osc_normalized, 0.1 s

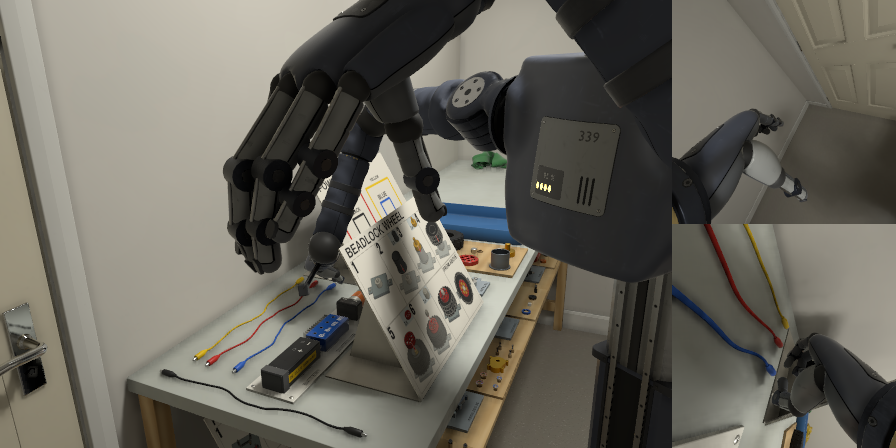R 147 -689 24, -67 -24 -71, 33 -94 1, 7, tips 17 31 105, 18 63 107, 6 44 74, -10 40 66, -22 39 59. L 575 236 503, 0 0 -100, -100 0 0, 96, tips 15 12 123, 21 -106 124, 4 -106 125, -13 -107 122, -28 -104 102. Camera 718 513 600, -42 -86 -31, -89 45 -4

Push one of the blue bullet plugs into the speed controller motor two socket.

[-0.002, 0.000, -0.023, 0.016, -0.053, -0.012, 0.86, 0.001, 0.021, -0.006, 0.000, -0.017, -0.005, -0.006, 0.002, -0.006, 0.004, 0.000, -0.006, 0.006, -0.002, -0.005, 0.000, 0.000, 0.000, 0.000, 0.000, 0.000, -1.00, 0.000, 0.000, 0.000, 0.000, 0.000, 0.000, 0.000, 0.000, 0.000, 0.000, 0.000, 0.000, 0.000, 0.000, 0.000]
